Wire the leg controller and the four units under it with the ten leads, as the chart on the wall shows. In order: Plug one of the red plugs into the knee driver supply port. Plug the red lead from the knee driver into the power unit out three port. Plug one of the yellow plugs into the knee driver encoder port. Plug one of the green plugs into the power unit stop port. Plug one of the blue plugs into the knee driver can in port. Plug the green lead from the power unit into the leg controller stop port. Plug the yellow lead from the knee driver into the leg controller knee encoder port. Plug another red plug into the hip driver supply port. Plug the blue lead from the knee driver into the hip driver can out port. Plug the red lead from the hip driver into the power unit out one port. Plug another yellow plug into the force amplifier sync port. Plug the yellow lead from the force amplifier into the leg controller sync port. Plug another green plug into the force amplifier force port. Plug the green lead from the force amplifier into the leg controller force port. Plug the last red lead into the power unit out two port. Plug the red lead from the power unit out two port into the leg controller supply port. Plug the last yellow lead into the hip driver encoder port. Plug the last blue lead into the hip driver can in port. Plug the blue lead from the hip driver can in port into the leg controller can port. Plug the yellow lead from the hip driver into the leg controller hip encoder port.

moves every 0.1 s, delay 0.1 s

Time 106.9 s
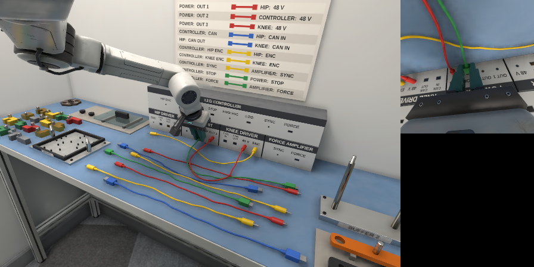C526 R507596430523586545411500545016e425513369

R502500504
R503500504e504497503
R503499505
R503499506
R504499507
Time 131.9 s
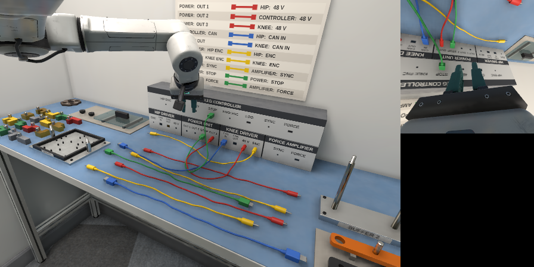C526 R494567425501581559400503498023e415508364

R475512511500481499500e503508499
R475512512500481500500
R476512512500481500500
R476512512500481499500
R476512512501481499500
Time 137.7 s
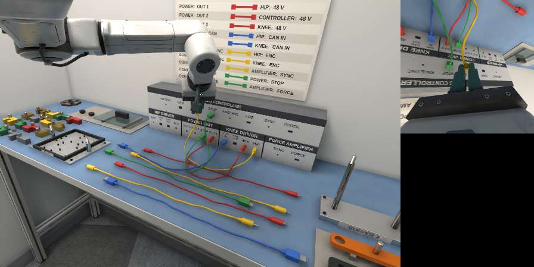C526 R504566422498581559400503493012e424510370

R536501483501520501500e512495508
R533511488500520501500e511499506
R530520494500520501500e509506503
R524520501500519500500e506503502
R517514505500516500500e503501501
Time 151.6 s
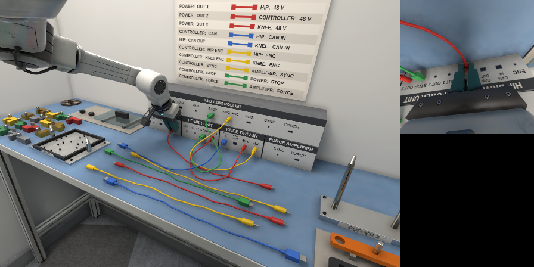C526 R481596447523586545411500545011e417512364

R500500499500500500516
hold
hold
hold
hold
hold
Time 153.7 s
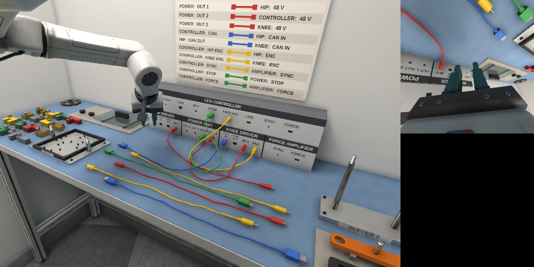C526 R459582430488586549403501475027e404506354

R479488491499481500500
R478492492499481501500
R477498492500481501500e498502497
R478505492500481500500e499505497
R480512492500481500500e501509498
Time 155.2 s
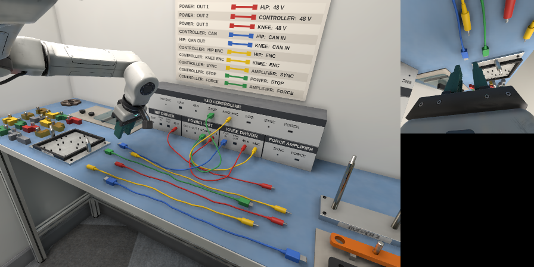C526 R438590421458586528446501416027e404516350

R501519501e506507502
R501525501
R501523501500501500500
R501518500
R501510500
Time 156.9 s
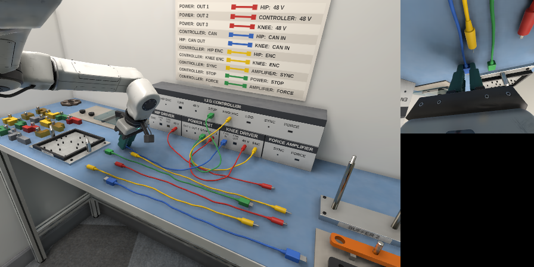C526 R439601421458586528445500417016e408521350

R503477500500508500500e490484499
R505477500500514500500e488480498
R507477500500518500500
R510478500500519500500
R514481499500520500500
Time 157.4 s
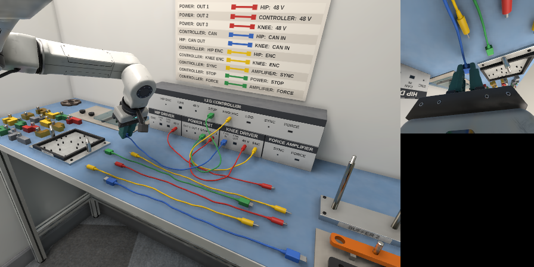C526 R442590421465586536428500430016e403514349

R517485500500520500500
R519493504500520500500e497488502
R520501509500520500500e501492505
R519506513500520500500e503495506
R519507515500521499500
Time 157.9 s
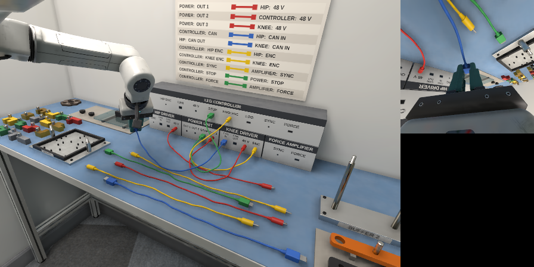C526 R451586424480586546408500460016e400507349

R517508516500521500500
R516509517500520500500
R516509517500520500500
R516508517500520499500e507496509
R515508517500520499500
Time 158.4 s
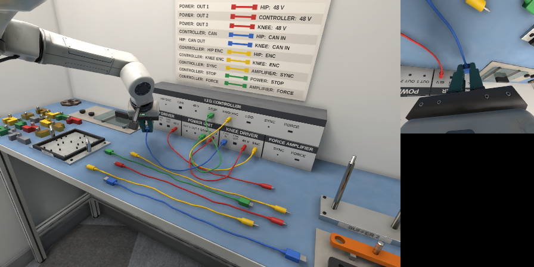C526 R459591433498587550400500496016e403507353

R515508517500520500500
R515508516500520500500
R515507516500520500500
R515506516500519499500
R513505516501517500500e512507508
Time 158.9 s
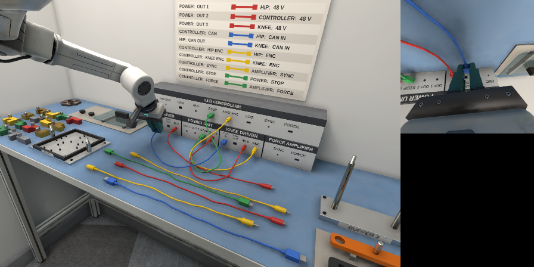C526 R467595442516587547405500532016e408506358

R510503513501512500500e510505507
R506501509
R503500504500502500500
hold
R500499499
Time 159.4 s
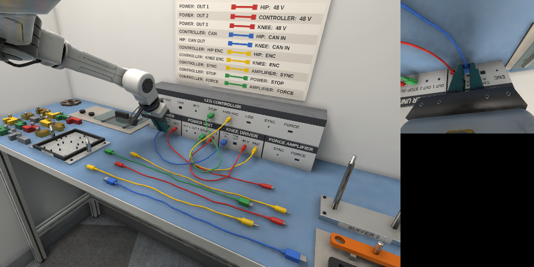C526 R470596447523586545411500545016e413508362

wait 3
R501500501
R501500503
R502500504
R502499504
R503499505
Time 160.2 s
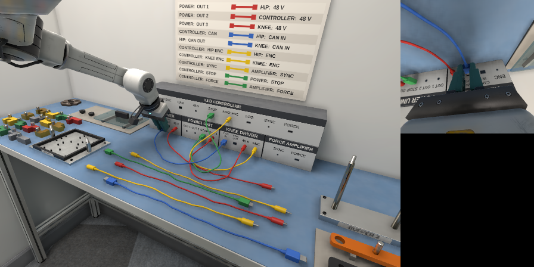C526 R471596448523587545411500545016e413509362

R504499507
R505500509
R505500510
R505500510
R505500510
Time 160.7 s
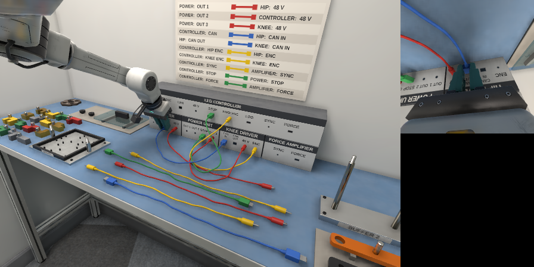C526 R472596450522587544411500545016e416510364

R504500507
R503500506
R502500503
R500500499
R499500499
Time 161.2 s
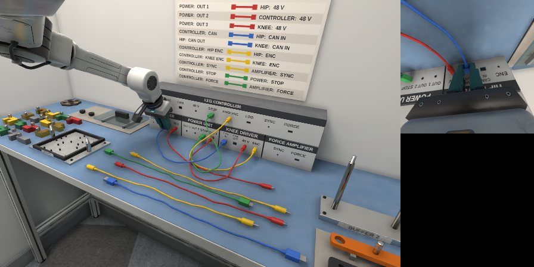C526 R472596451522587544411500545016e416510364

R500500499
hold
hold
R500500499
R500500499500500500510
R500500499500500500507
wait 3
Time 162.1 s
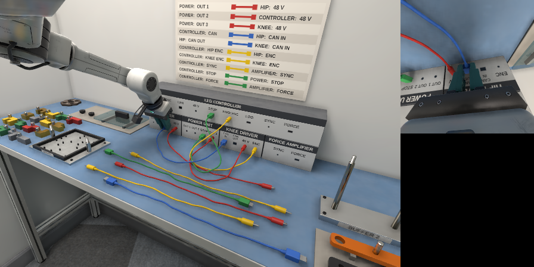C526 R472596451523586545411500545016e416510364

hold
R500498500
R500490498500501500500e496491500
R500481494500503500500e491485498
R504474483500508500500e484484492
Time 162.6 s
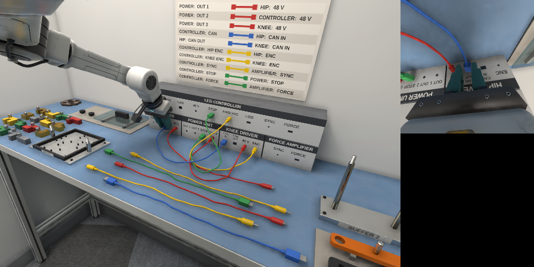C526 R472594450523586545411500546023e415509364

R510472471500514500500e480484488
R516471461500517500500e479482487
R520473455499517500500
R525475453499518500500e483495485
R530477455500518499500e489499489
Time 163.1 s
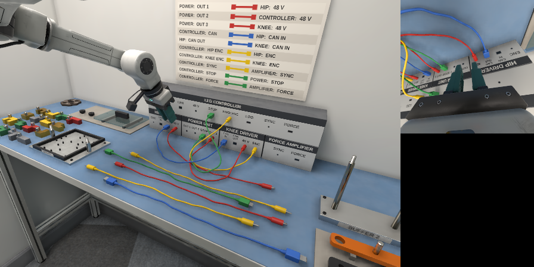C526 R480579433533587538425500566023e406500358

R536481457500518499500e497498497
R540484459499518500500e505495506
R543488461499518500500e509505508
R545489463500517500500e514513510
R546489464500517500500e517511513
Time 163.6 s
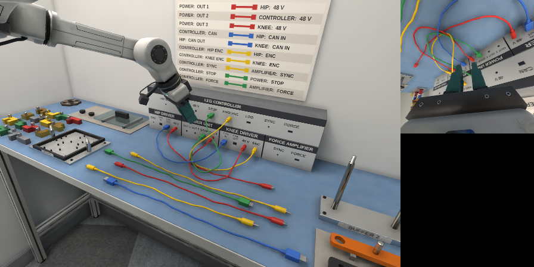C526 R500571412544586525450500587023e405499357

R546489465500517500500e521502518
R545490464499518500500e523497520
R545490464500518500500e527497521
R545492464500517500500e529499521
R545496464500517499500e533501521
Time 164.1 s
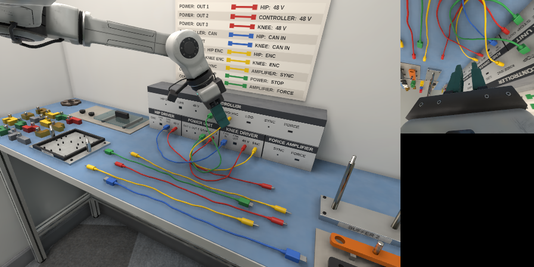C526 R525566395549587511479500598023e416500366

R543507465499517500500
R540519467500517500500
R534532471500518500500
R528540476500518499500
R522541480500517500500e527526502
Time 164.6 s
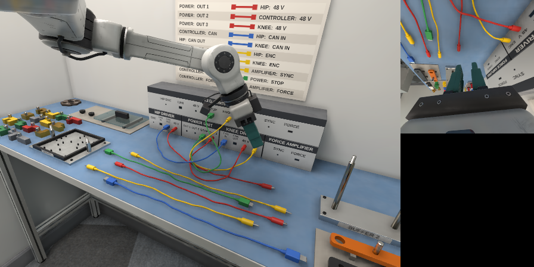C526 R546575379550587494511500599023e434507376

R517536484500516500500e524521501
R512527488500515500500
R508519492500513500500
R505509495
R501503498500502500500
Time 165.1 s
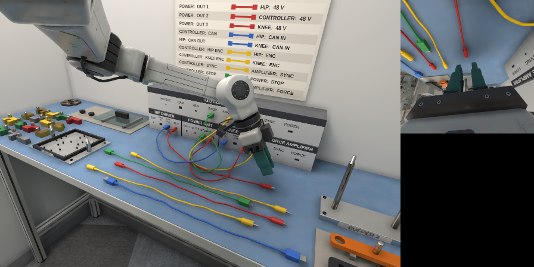C526 R553590372546587481537500593023e446518377

hold
hold
R500499500
hold
hold
R500499500
hold
hold
R500499500
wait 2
R500510500
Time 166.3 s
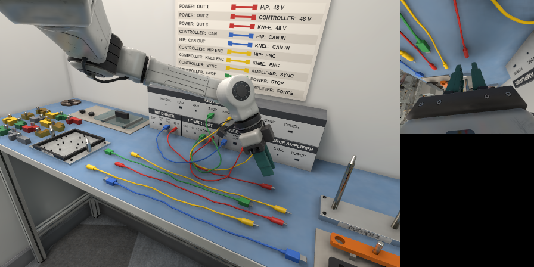C526 R553590372546587481537501593023e446518377

R500520500
R500525500
R500523500e504512495
R500518500e503508497
R500511500
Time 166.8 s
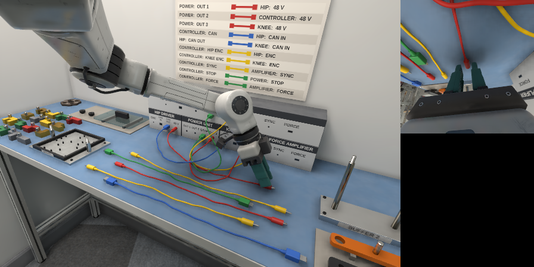C526 R553600372546587481537501593023e447524374

R500505499
hold
R500500500
hold
hold
R500500500500500500477
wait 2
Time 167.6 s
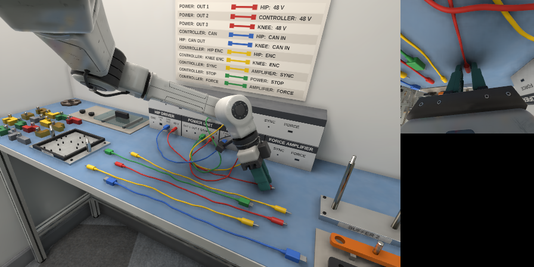C526 R553602372546587481537501593023e448525374

R500499500
hold
hold
R499495500
R498486499500499500500
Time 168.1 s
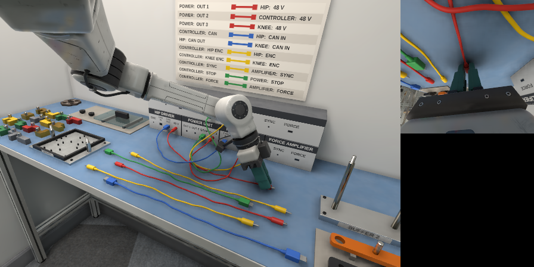C526 R553602372546587481537501593012e448525374

R491480495500495500500
R478479488500489500500
R465482483500485500500
R458485480500483500500e453487486
R454488485500483500500e450489480
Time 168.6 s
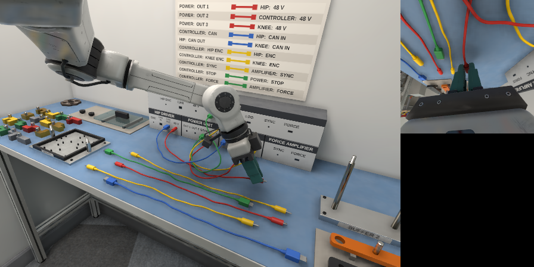C526 R543593367549586490521500598012e437520373

R450491493499484500500e447491473
R448494503499484500500e447490469
R449495511500484500500
R451496519500484501500
R454497526500483501500
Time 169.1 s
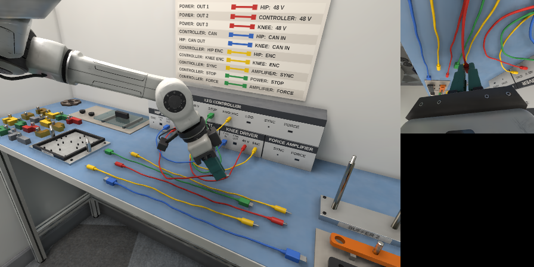C526 R517589366551586505491500600012e411514357

R457498533500483500500
R462497539500483500500
R467497544500484500500
R471498547500484500500
R476499549500483500500
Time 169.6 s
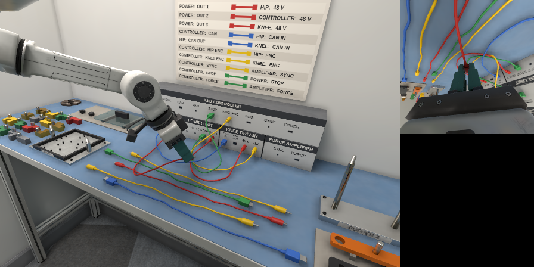C526 R496587385547586519462501592012e397509344

R482500551500483500500
R487501553501483500500e509503511
R491503555501483500500e513503516
R494505555501483500500
R498507554500483500500
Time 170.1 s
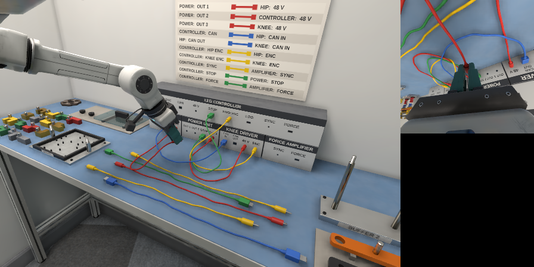C526 R487588412539586532436501577012e400510347

R501511549500483501500
R506515542501483501500
R508515534501483500500e525511518
R508510526501483500500
R507506518501487500500
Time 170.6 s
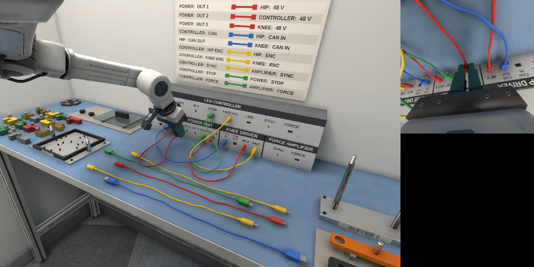C526 R488595434528586542416501554012e412516358

R506502511500492500500
R503500506
R502499502
hold
R500500500
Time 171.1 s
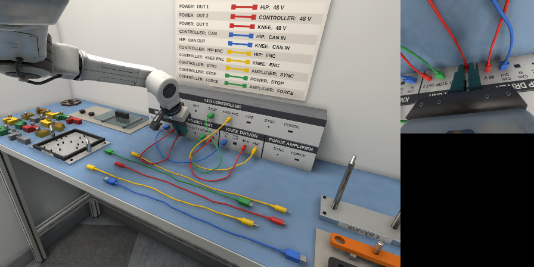C526 R490596439523586545411501545012e417517361

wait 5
R500500499
hold
hold
hold
R501500502
R502500503
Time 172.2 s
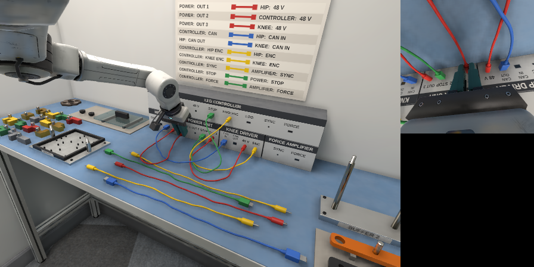C526 R490596438523586545411501545012e417517361

R503500504
R503499504
R503499505
R504500506501500500500
R504500507
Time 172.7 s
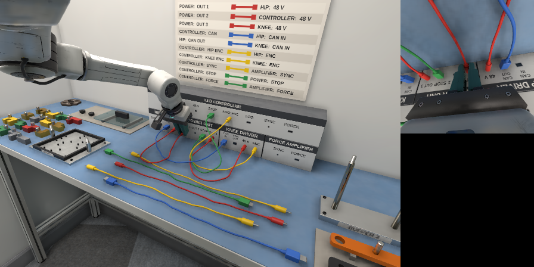C526 R491596440523587544411501545012e419518363

R505500508
R505499509
R505499509
R504499507
R504499506502500499500
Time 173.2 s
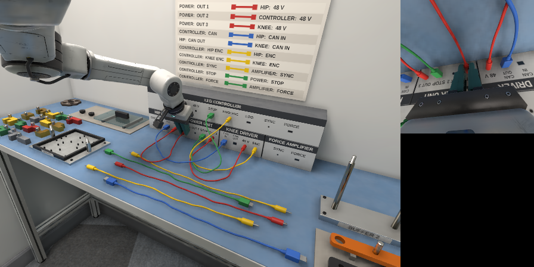C526 R492596442522587543411500545012e421518364

R502499503
R500499499
hold
R500499499
hold
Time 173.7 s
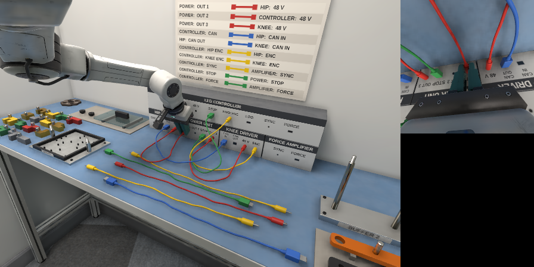C526 R492596442523586545411500545012e420518363

hold
R500499499500500500511
hold
hold
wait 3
R500495499e498494501
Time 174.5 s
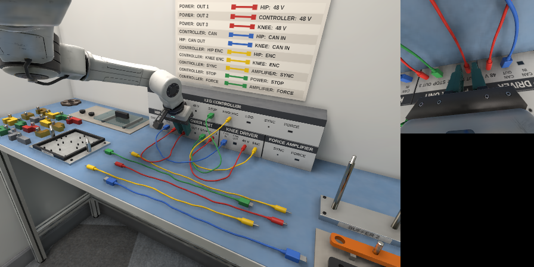C526 R492596442523586545411500545023e420518363

R500486497500502500500e494489501
R502477489500506500500e489486498
R507471479500511500500e484484495
R512468469500515500500e483482494
R515469463500518500500e483481494
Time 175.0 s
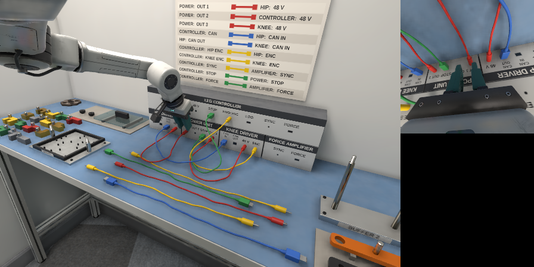C526 R493587437527586543415500552023e416513362

R517469459500519500500e484480494
R517469458499520500500
R518470457499520500500
R520473457500519500500
R524479455500519500500e499488502
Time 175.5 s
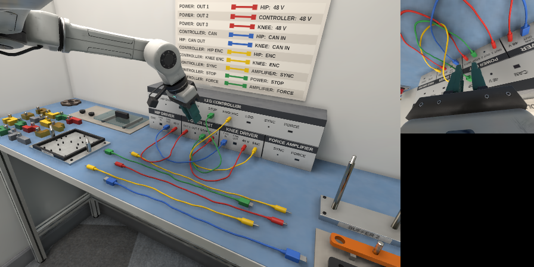C526 R502571417539586532436500577023e408503359

R527488455500519500500e504494505
R531498455499520500500e510500509
R533507457499520500500e516506512
R534513459499519500500e520510514
R534516459500519499500e523512514
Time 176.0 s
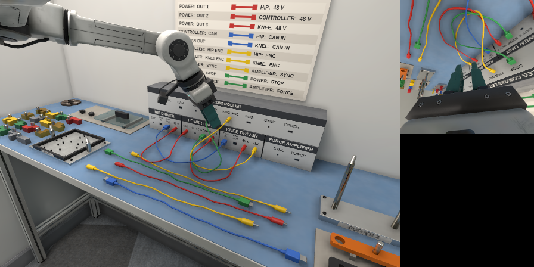C526 R517567395547587517466500594023e411501363

R534517460500519500500e526514515
R534516460500519500500e529514515
R534516460500519500500e532514515
R533516461500519500500e534512515
R532517460499519500500
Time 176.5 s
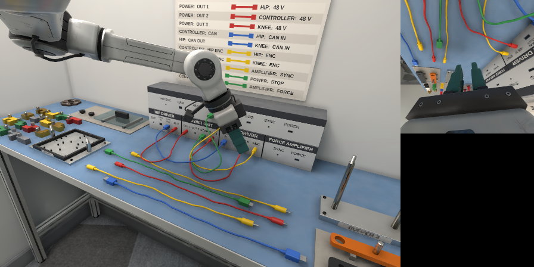C526 R536575374550586500500500600023e425508371

R532517460500519500500
R531517463500519500500
R527518467500519500500
R520518474500517500500
R512516483500514500500
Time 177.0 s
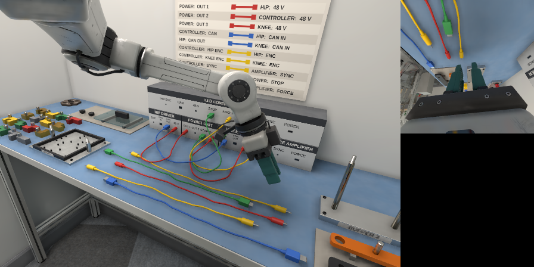C526 R552585355547587483534500594023e445515377

R506512491500510500500
hold
hold
hold
hold
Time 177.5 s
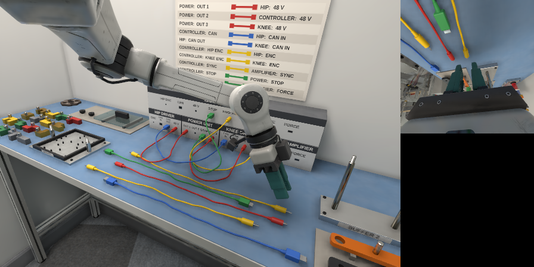C526 R556590351544587476548500588023e451519378

R500510500e501503499
R500520500e502509497
R500525500e502513495
R500523500e502513494
R500517500e502509496
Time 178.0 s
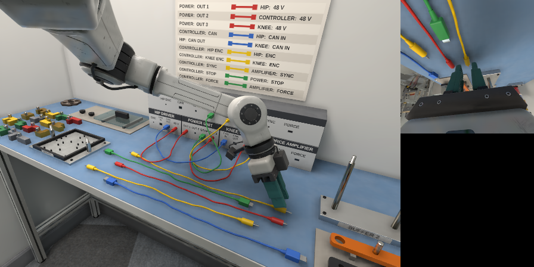C526 R556598351544587476548501588023e452522377

R500511500500501500500
R500505500
hold
hold
R500500500500500500477
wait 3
